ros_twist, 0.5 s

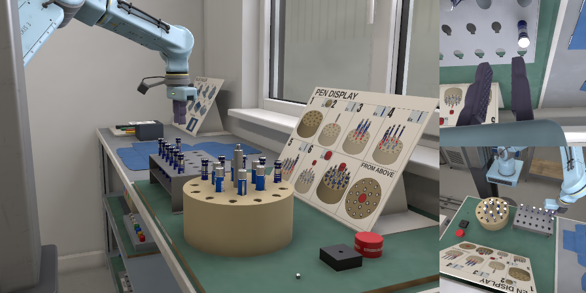R 461 -459 198, 0 0 -100, 99 16 0, 23. Camera -627 -163 350, 92 -35 -20, -36 -93 0

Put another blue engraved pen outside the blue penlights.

twist: {linear: {x: 0.041, y: -0.005, z: -0.056}, angular: {x: 0.00, y: 0.00, z: -0.27}}
gripper: {position: 0.023}
